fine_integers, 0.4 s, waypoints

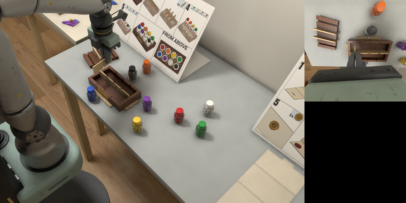R 377 62 903, 0 0 -100, 10 -99 0, 3. Base. Camera -57 -635 1624, 44 47 -76, 73 -68 1
37662,6201,90337,-31337,-1570,-6,290,0,0,0

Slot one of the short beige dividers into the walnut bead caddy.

37567,4348,88202,-31426,33,30,9,-1,21,0
